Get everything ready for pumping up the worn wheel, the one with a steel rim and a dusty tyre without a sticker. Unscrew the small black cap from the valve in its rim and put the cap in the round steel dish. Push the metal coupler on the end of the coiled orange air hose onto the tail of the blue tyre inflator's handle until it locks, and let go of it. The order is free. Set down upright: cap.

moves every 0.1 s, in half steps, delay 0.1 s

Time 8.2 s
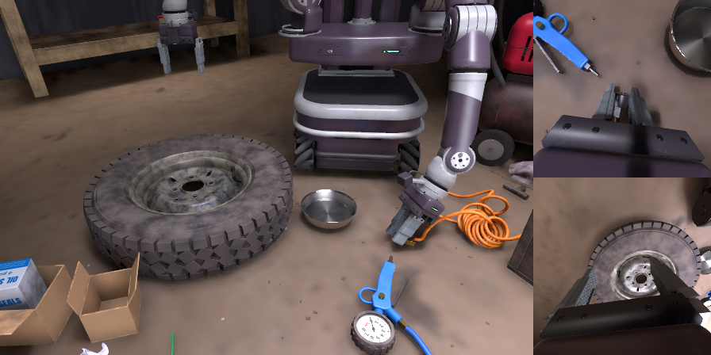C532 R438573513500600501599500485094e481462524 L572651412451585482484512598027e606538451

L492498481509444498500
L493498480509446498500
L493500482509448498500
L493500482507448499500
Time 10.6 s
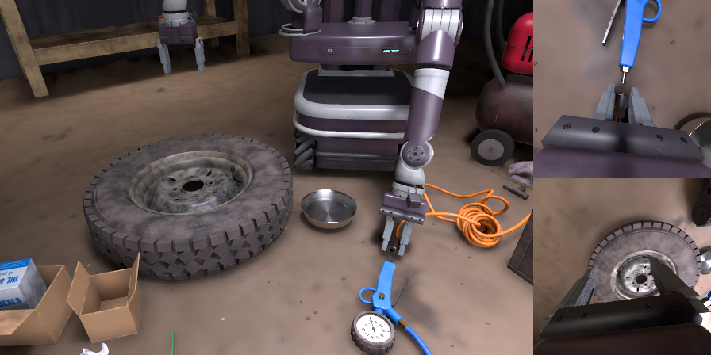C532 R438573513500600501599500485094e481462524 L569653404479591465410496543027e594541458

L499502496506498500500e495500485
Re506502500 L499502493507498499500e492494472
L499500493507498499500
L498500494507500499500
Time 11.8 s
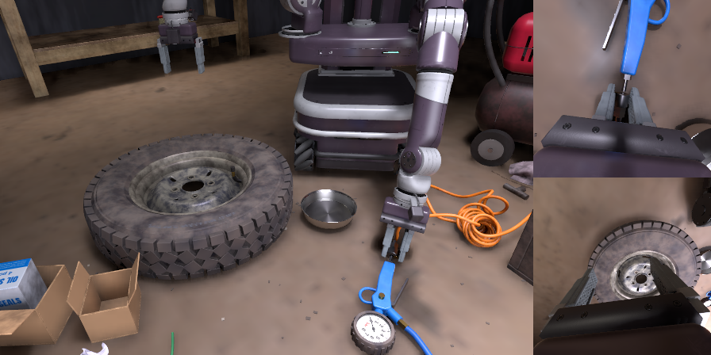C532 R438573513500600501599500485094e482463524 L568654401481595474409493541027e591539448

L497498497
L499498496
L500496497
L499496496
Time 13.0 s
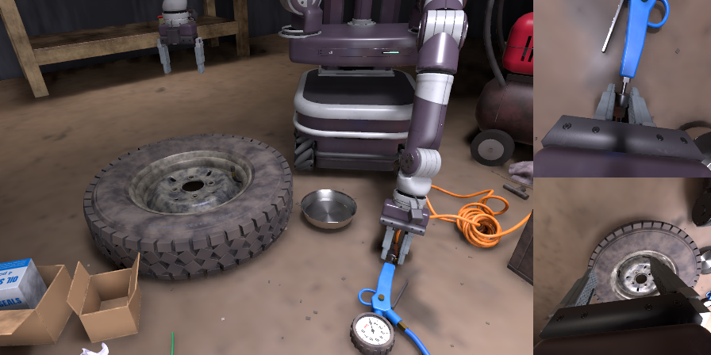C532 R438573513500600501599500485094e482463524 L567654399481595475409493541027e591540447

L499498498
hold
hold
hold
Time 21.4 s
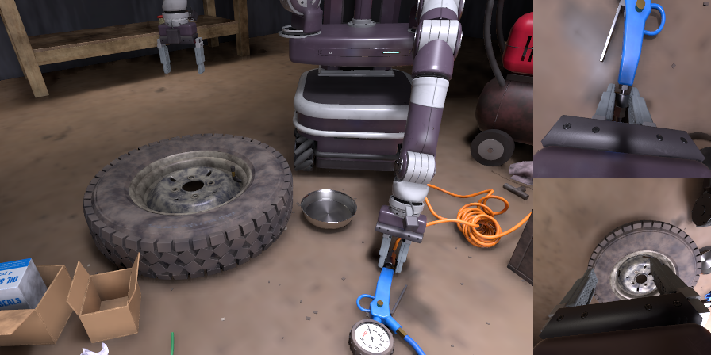C532 R438573513500600501599500485094e482463524 L564654392483595473410496543027e589544447

L495498491
L495498491500500500500
L495498491
L496498493
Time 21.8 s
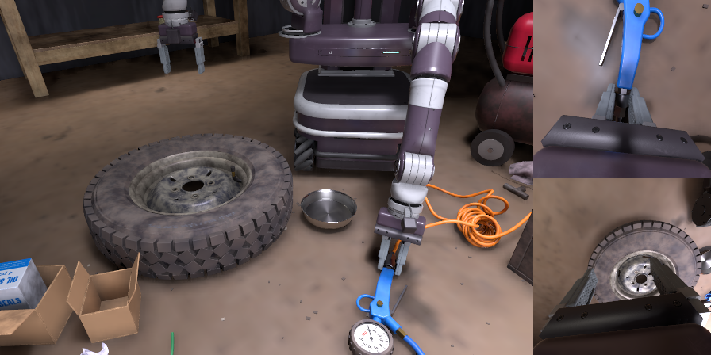C532 R438573513500600501599500485094e482463524 L563654390484595473410497544027e589546448

hold
L500498503
L504498507
L504498507
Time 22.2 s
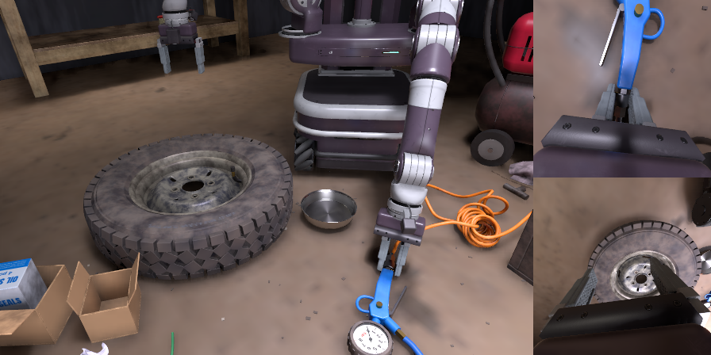C532 R438573513500600501599500485094e482463524 L563654390484595473410498544027e589547448

hold
hold
L498498501500500500527
hold
L500496500
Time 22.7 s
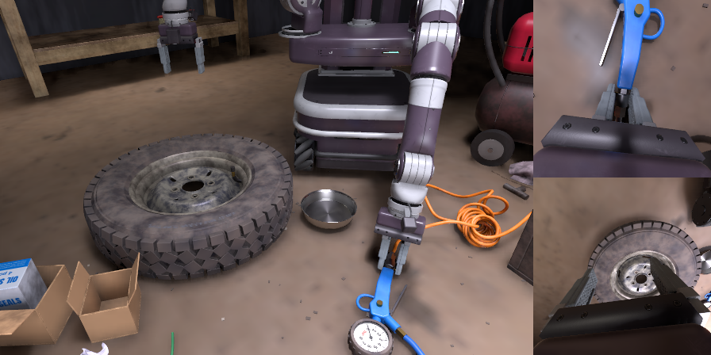C532 R438573513500600501599500485094e482463524 L563654391484595473410498544034e589546448

hold
hold
L503482503
L505458509
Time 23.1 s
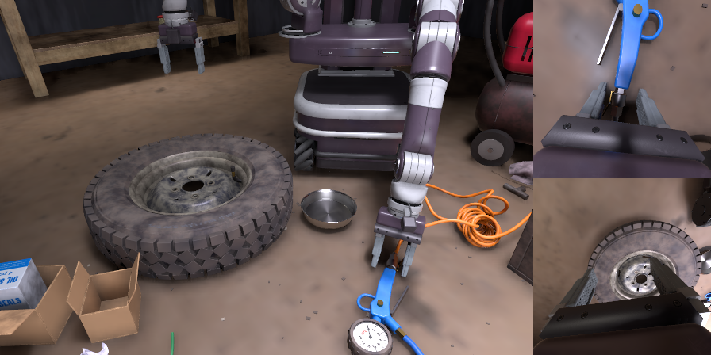C532 R438573513500600501599500485094e482463524 L563654391484595473410498544054e589546448

L512432511
L520416511
L532406510
L539406509
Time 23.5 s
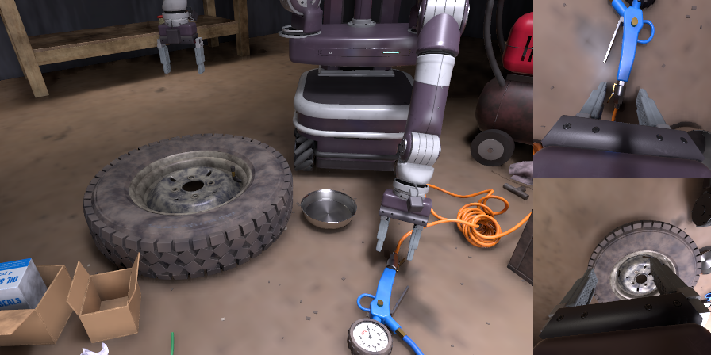C532 R438573513500600501599500485094e482463524 L566641393484595472410498544054e589529445

L542408509
L542416509
L538428507
L528444505
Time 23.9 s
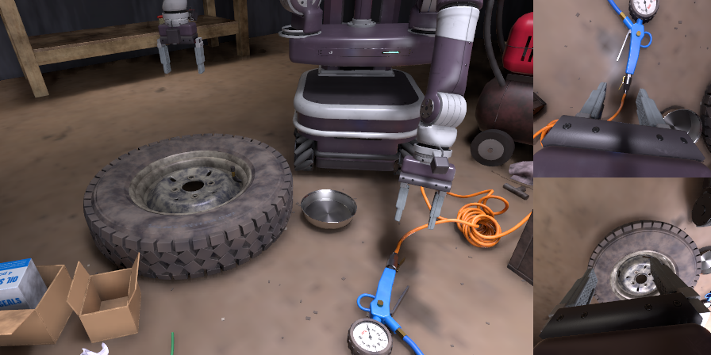C532 R438573513500600501599500485094e482463524 L574622394484595472410498544054e595508446

L518464506
hold
L504498502
hold
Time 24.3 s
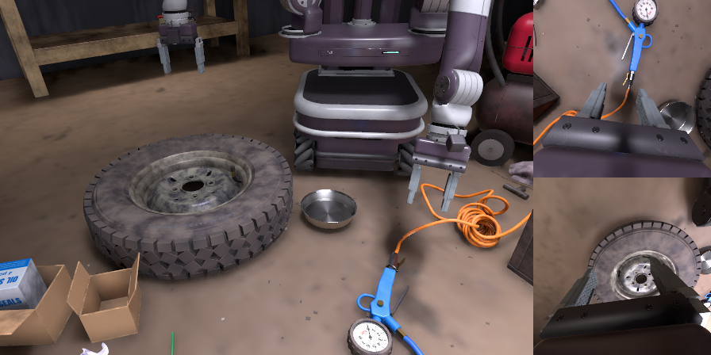C532 R438573513500600501599500485094e482463524 L578614395484595473410498544054e597501447

hold
hold
R514498483500524500488
R527500464500550500477
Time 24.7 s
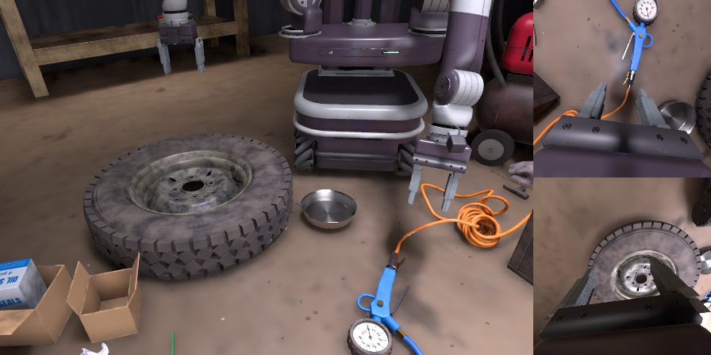C532 R438573513500600501598500482094e482463524 L578614395484595473410498544054e597501447

R538504446498560501500
R546508434498560501489
R552518426500560500500
R557528419499560498488
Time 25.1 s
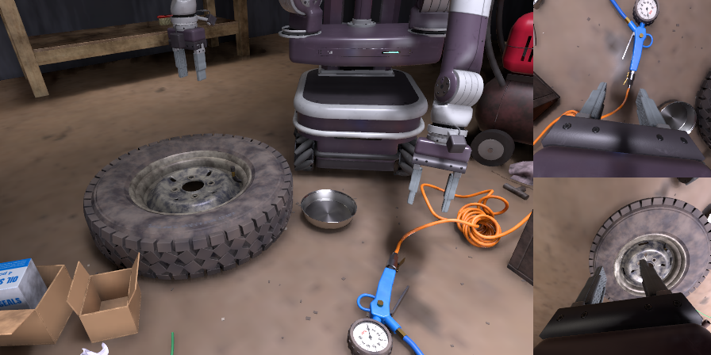C532 R447575500499600501581501442059e485462518 L578614395484595473410498544054e597501447

R560542417497558500500
R560554417497560500489
R557568422497560500500
R552578429497560500491
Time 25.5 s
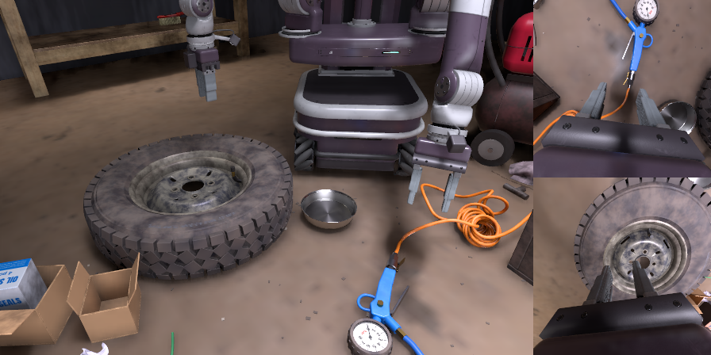C532 R459585483500600501548501412036e487467506 L578614395484595473410498544054e597501447

R544586438497558500500
R538590446497560500500
R530588456497560500500
R525582465496560501500
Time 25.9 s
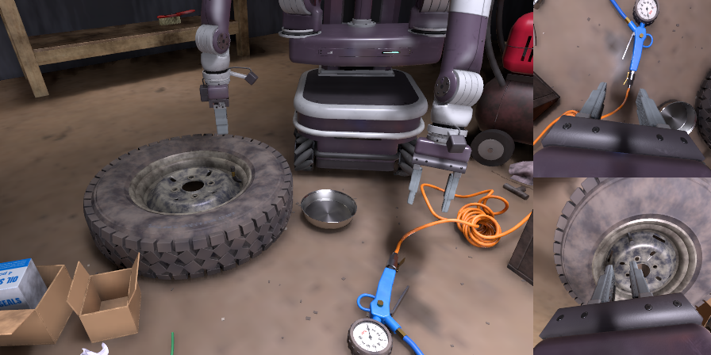C532 R468604470500600502505502400028e486480491 L578614395484595473410498544054e597501447

R519570476496560501500
R511554482497554500500
R507530489497534500500
hold
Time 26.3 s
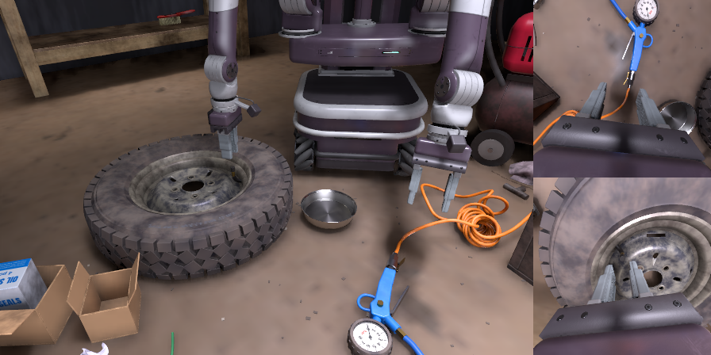C532 R471618465500600501465501407028e485493482 L578614395484595473410498544054e597501447

R500498500
hold
R500498500500500500500
hold
R502504499500524500500
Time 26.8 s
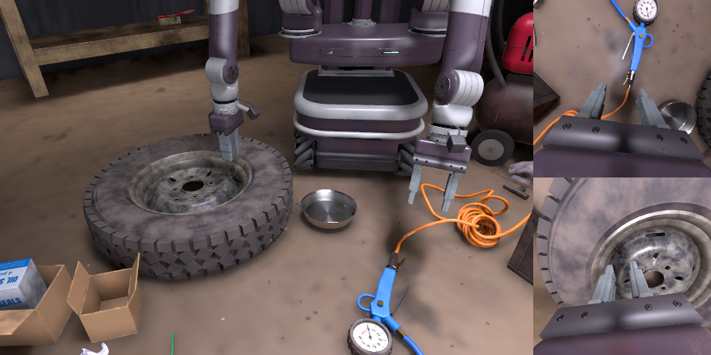C532 R471618465500600500462500407028e484494481 L578614395484595473410498544054e597501447

R503514500500564500500
R504522499500594500500
R504528499500604500500
R503528497498604501500
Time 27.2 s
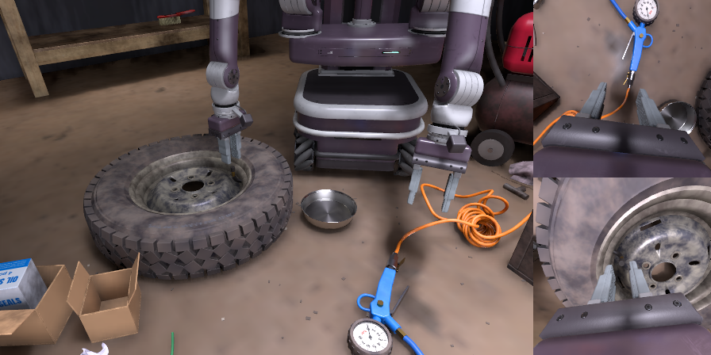C532 R472622465500600500428500430028e484497480 L578614395484595473410498544054e597501447

R503526500498604501500
R502520499498604501500
R500516500500604500500
R500510500500582500500
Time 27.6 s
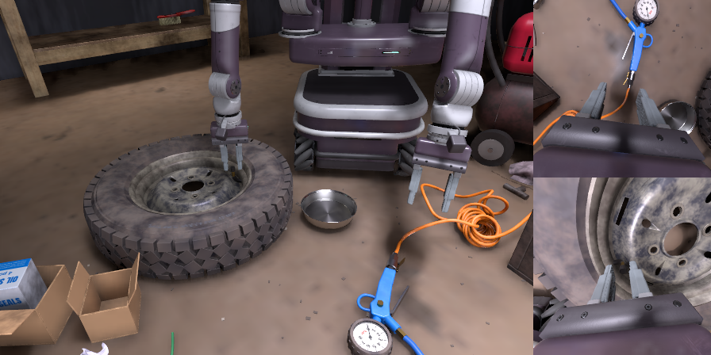C532 R472628464500600500400500501028e484503478 L578614395484595473410498544054e597501447

R501504502498540501500
hold
hold
hold
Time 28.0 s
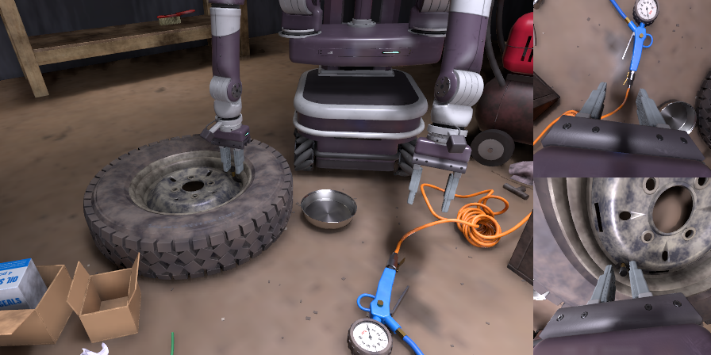C532 R472629464500600500408500538028e483504478 L578614395484595473410498544054e597501447

hold
hold
R500496500
hold
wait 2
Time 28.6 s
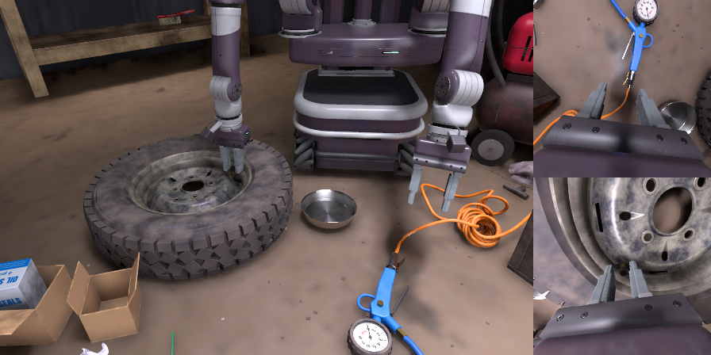C532 R472629464499600500407500538028e484504478 L578614395484595473410498544054e597501447

R498498501
R497500503500500500472
hold
R500498500
hold
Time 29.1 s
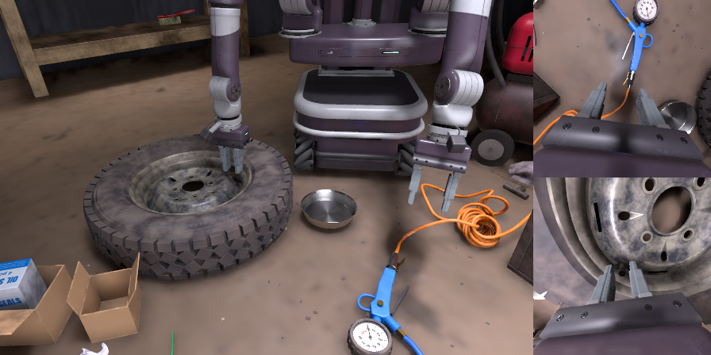C532 R472629465500600500407500538028e483504478 L578614395484595473410498544054e597501447

hold
hold
hold
hold
R500498500500492500500
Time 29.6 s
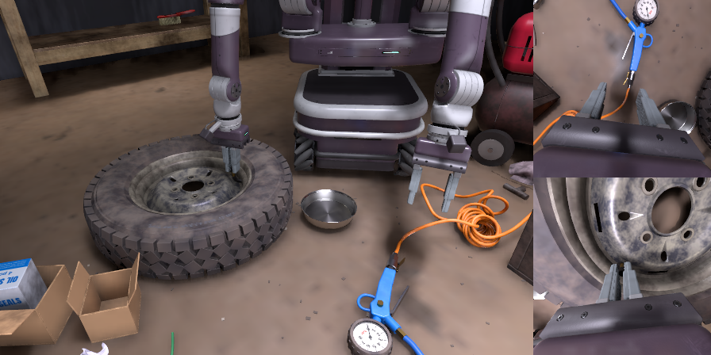C532 R472629464500600500407500538011e483504478 L578614395484595473410498544054e597501447

R500498500500454500500
R500498500500412500500
R500498500500394500500
R500498500500392500500
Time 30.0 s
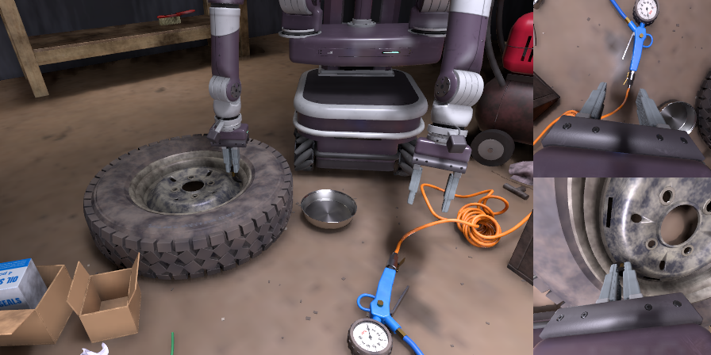C532 R472629464500600500400500504011e483504478 L578614395484595473410498544054e597501447

R500498500500390500500
R500498500500390500500
R500498500500388500500
R500498500500390500500
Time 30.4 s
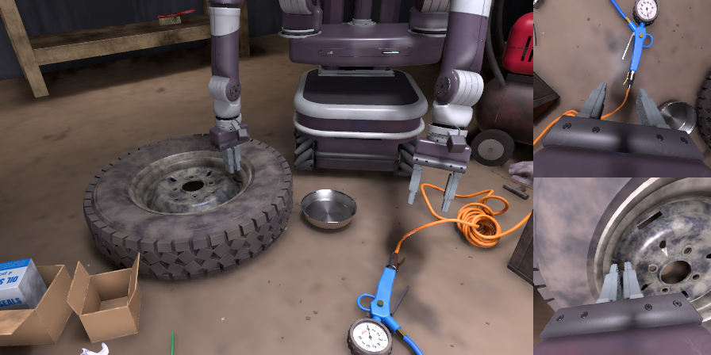C532 R472629464500600500429500430011e483504478 L578614395484595473410498544054e597501447

R500498500498390501500
R500498500498390501500
R500498500500390500500
R500498500501390502500
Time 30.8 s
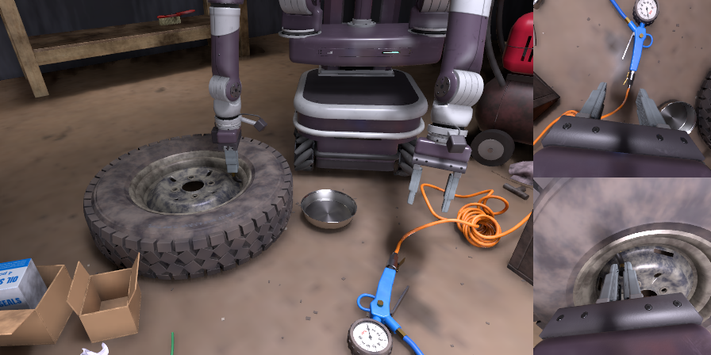C532 R472629465500600499504499400011e483504479 L578614395484595473410498544054e597501447

R500498500500388500500
R500498500500390500500
R500498500500390500500
R500498500498390501500
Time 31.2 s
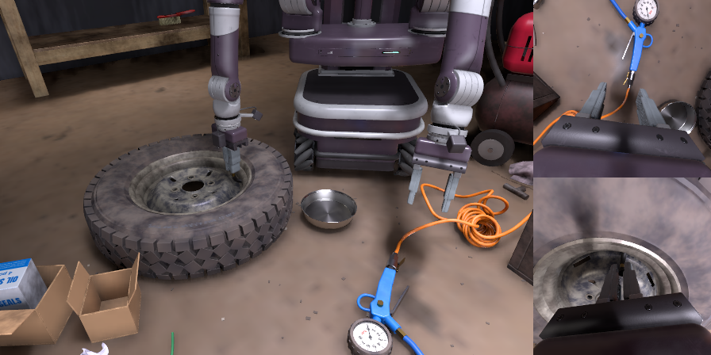C532 R472629465500600500576500435011e483504479 L578614395484595473410498544054e597501447

R500498500498390501500
R502498499501388502500
R502498499501388502500
R502498499500390500500
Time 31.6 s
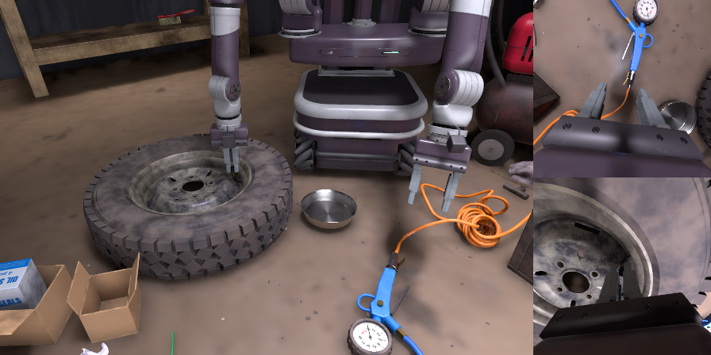C532 R472629465500600500599500513011e483504479 L578614395484595473410498544054e597501447

R502498499499390498500
R502498499500390500500
R500498500498390501500
R502498499500390500500
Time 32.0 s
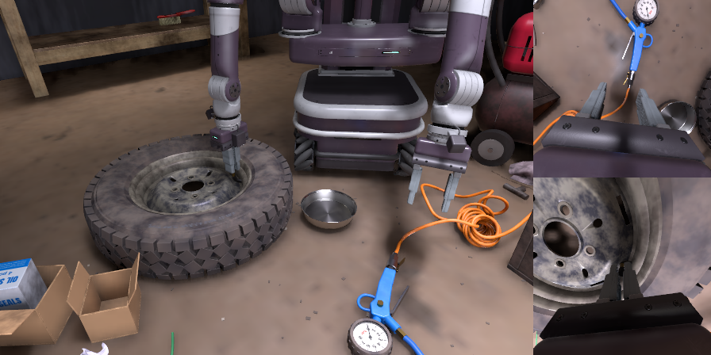C532 R472629465500600500557500582011e483504479 L578614395484595473410498544054e597501447

R502498499500390500500
R502498499498390501500
R502498499498388501500
R502498499500396500500
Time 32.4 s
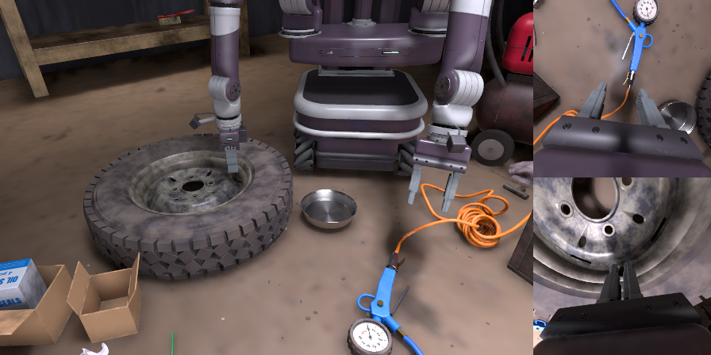C532 R472629465500600500479500598011e483504479 L578614395484595473410498544054e597501447

R502498499500434500500
hold
hold
R500498500499500498500
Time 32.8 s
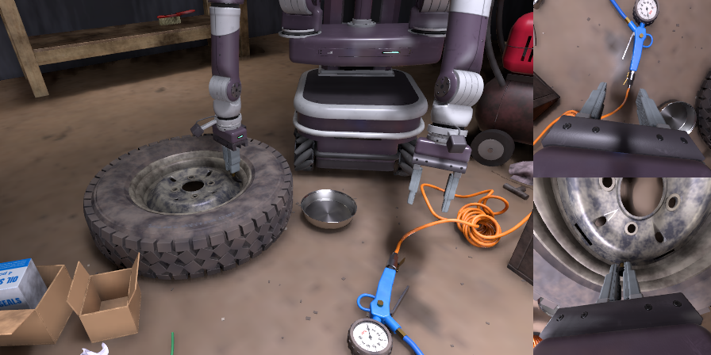C532 R472629464499600500434499576011e483504478 L578614395484595473410498544054e597501447

hold
hold
R503498500500500500514
R503498500500500500510
